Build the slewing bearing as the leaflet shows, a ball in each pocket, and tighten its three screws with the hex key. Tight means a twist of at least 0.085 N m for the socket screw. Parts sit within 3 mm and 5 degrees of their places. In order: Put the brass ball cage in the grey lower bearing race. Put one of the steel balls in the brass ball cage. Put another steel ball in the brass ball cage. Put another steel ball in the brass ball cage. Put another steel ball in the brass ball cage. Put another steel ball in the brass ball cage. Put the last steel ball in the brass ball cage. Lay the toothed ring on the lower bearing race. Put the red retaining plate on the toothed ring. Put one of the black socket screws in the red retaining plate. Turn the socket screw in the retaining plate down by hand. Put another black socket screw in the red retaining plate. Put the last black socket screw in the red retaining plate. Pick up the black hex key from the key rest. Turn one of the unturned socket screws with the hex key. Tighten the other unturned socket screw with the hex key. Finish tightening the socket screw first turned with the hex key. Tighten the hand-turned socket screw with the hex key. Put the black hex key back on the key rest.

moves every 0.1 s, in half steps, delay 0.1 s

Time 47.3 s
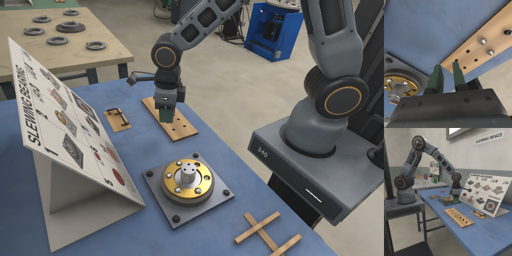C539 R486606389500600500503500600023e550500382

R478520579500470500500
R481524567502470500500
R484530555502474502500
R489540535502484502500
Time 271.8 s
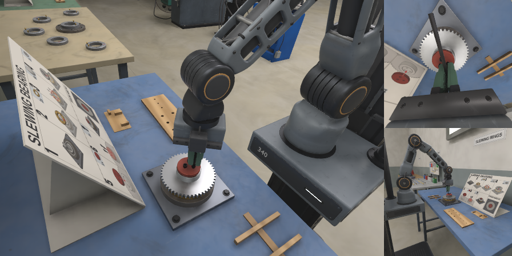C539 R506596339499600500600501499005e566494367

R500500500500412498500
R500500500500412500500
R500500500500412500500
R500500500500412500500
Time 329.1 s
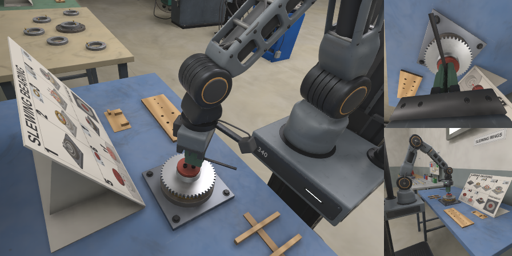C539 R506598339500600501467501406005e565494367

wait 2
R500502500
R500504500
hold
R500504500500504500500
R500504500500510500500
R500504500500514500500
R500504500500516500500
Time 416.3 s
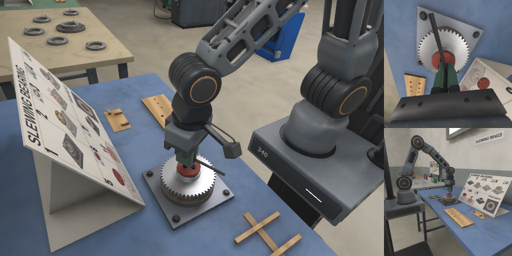C539 R501597339499600500448500415005e562495366

R500504500500516500500
R500504500500516500500
R500504500500518500500
R500502500500518500500
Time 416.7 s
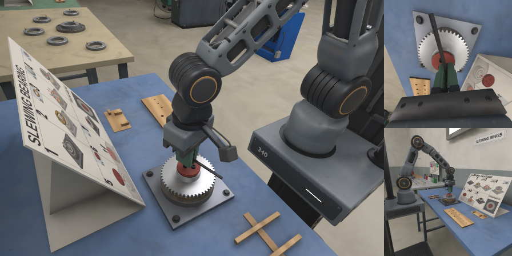C539 R501597339499600500438500422005e562495366

R500504500500516500500
R500504500500516500500
R500504500500518498500
R500502500500518498500
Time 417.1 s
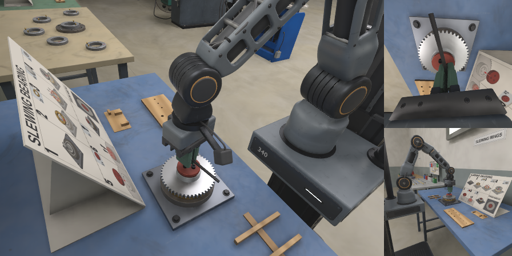C539 R501598339499600500429500430005e562495366

R500504500500516500500
R500504500500516500500
R500504500500518500500
R500504500500518500500
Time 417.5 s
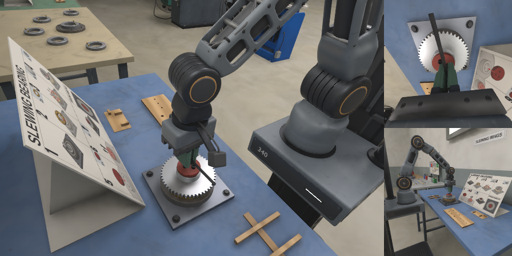C539 R501598339500600500421500439005e562495366

R500502500498516500500
R500504500498516500500
R500504500500518500500
R500504500500518500500
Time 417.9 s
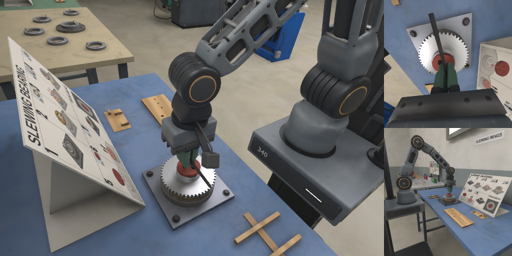C539 R501598339500600500414499449005e562495366

R500504500500518500500
R500502500500516500500
R500504500500516500500
R500504500500518500500
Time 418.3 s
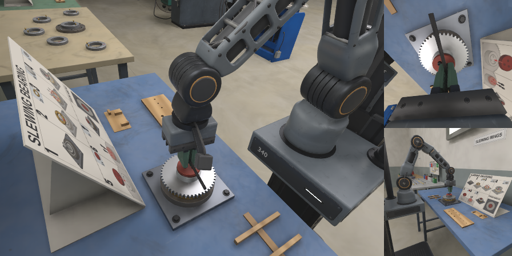C539 R501598339499600500408499460005e562495366

R500504500500518500500
R500502500500516498500
R500504500500516498500
R500504500500518500500
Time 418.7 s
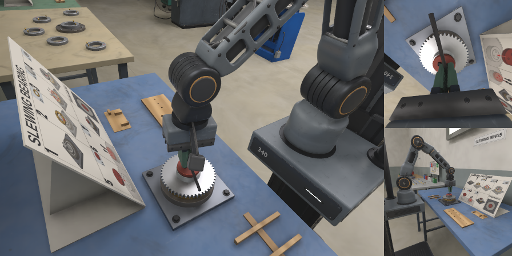C539 R501598339500600500404500472005e562495366

R500504500500518500500
R500502500500516500500
R500504500500516500500
R500504500500518500500
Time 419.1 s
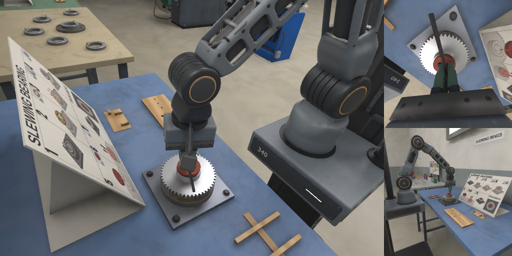C539 R501598339500600500401500483005e562495366

R500504500500518500500
R500504500500516500500
R500502500500516500500
R500504500500518500500
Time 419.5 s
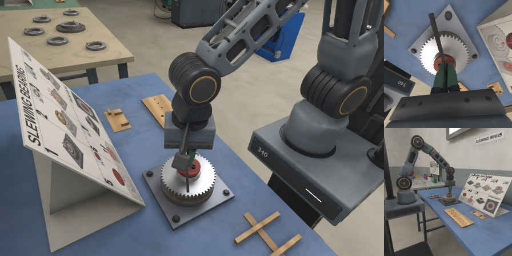C539 R501598339499600500400499496005e562495366

R500504500500518500500
R500504500500516500500
R500502500500516500500
R500504500500518500500
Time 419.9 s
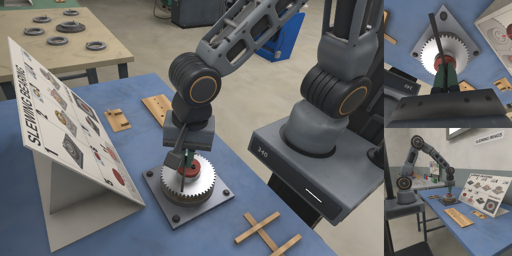C539 R501598339499600500400499508005e562495366

R500504500500518500500
R500502500500516500500
R500504500500516498500
R500504500498516500500
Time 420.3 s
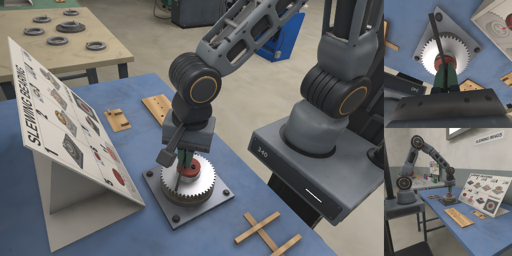C539 R501598339499600500402499520005e562495366

R500504500498518500500
R500502500500518500500
R500502500500518498500
R500504500500516500500
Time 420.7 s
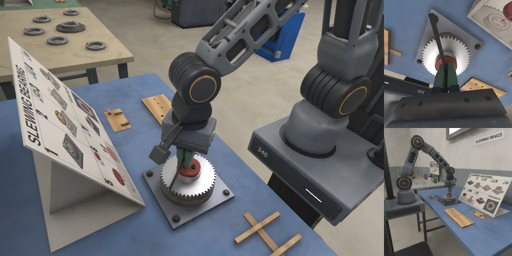C539 R501598339500600500405500532005e562495366

R500504500500516500500
R500504500500516500500
R500504500500518500500
R500502500500518500500
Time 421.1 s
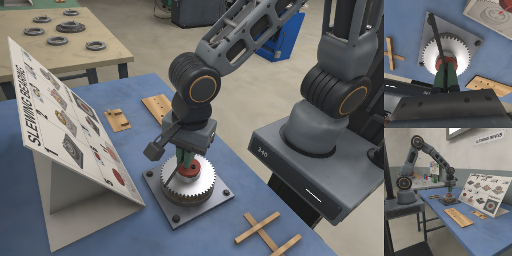C539 R501598339500600500410500543005e562495366

R500504500500518500500
R500504500500516500500
R500502500500516500500
R500504500500516500500
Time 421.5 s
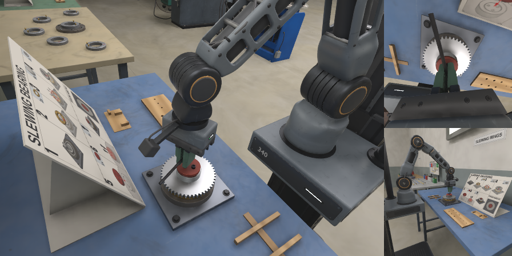C539 R501598339499600500416499554005e562495366

R500504500500518500500
R500504500500514500500
hold
hold
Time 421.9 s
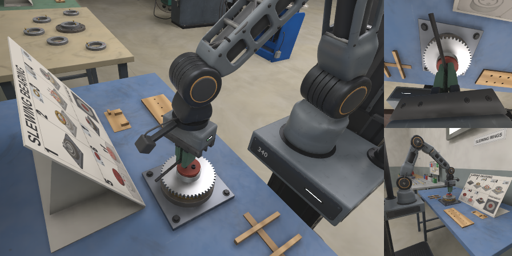C539 R501598339499600500422499562005e562495366

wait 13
R500506500
hold
R500508500
R500508500500504498500
R500508500500524498500
R500508500500546500500
R500506500500558500500
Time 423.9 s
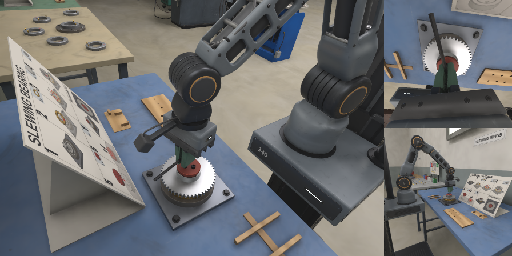C539 R501598339500600500426500567005e562495366

R500508500498560500500
R500508500498560500500
R500508500500560500500
R500506500500560498500
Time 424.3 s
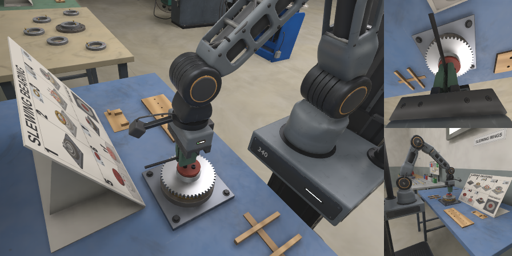C539 R501598339499600499460500592005e562495366

R502508500500558500500
R500508500500558500500
R502508500500560500500
R500506500498560498500
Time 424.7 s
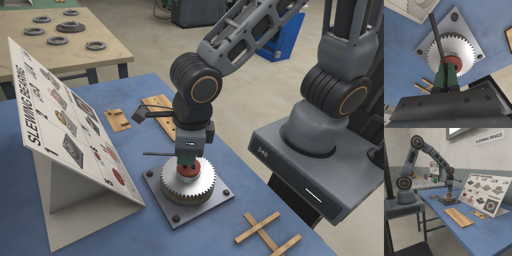C539 R501598339499600500501500600005e562495366

R500508502498560500500
R500508500500560500500
R500508500500560500500
R500508500500560498500
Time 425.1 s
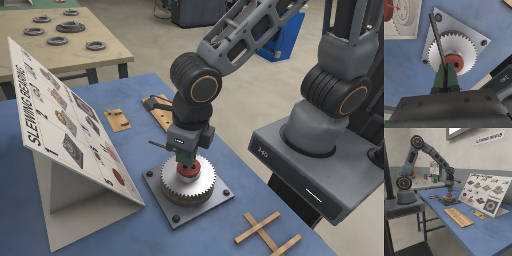C539 R501598339498600500543501590005e562495366

R500506500500560498500
R502508500500560500500
R500508502500560500500
R502508500500558500500
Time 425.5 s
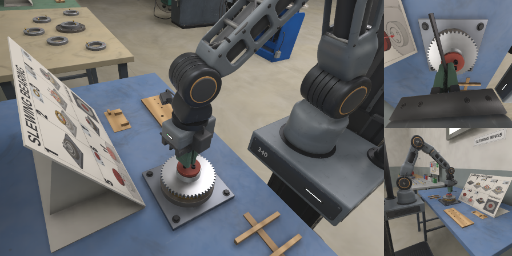C539 R501598339499600500577501564005e562495366

R500508500500560500500
R500508500500560500500
R500508502498560498500
R500506502498560498500
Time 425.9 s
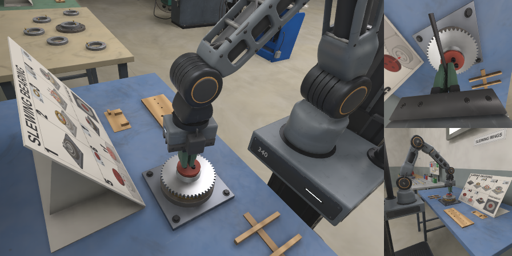C539 R501598339498600500596501526005e562495366

R500508502500560500500
R502508500502560500500
R502508500500560500500
R502508500500558500500
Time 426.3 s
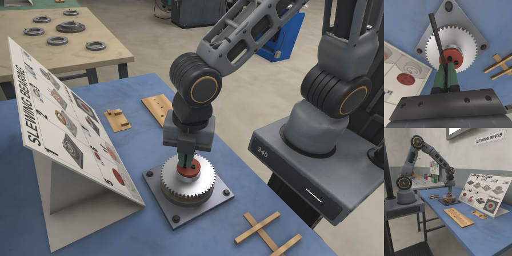C539 R501598339499600500599501484005e562495366

R500506500500554498500
R500498500500532498500
R500498500500508500500
R500498500500494500500
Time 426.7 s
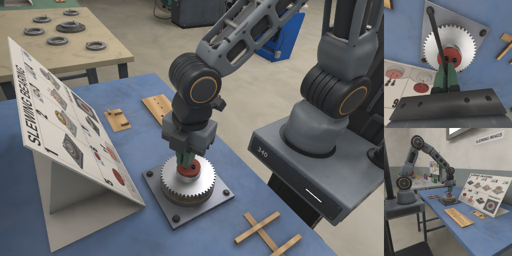C539 R501598339499600500587501451005e562495366

R500498500500492500500
R500496500500494500500
R500494502
R500494500
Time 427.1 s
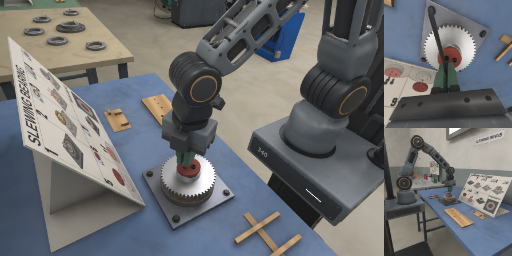C539 R501597339499600500589501455005e562495366

R498494500
hold
hold
hold
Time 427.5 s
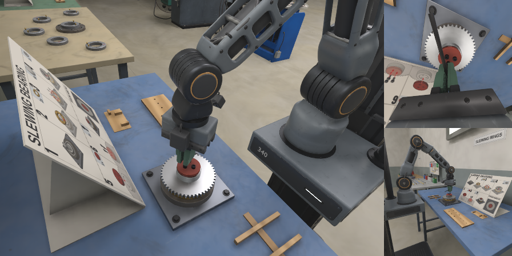C539 R501596339499600500589501455005e563495367

R500500500
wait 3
R500500500500482500500
R500500500500450500500
R500500500502426500500
R500500500502418500500
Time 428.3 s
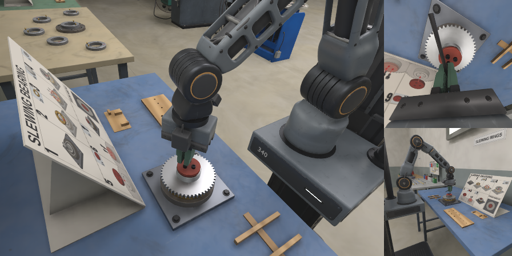C539 R501596339499600500595501470005e563495367

R500500500500416498500
R500500500500416498500
R500500500500416500500
R500500500500416500500
